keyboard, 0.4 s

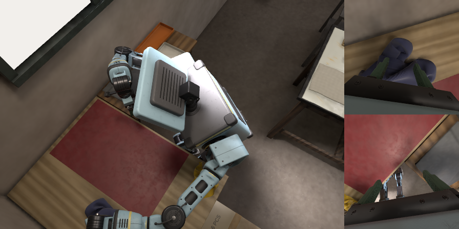R -237 1137 609, 0 100 0, -39 0 92, 110. L -370 1236 -19, -31 94 -15, -45 0 89, 66. Base. Camera 1364, 0 90 44, 100 0 0

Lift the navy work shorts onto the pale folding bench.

L> a15 f62 s13 i1 l2
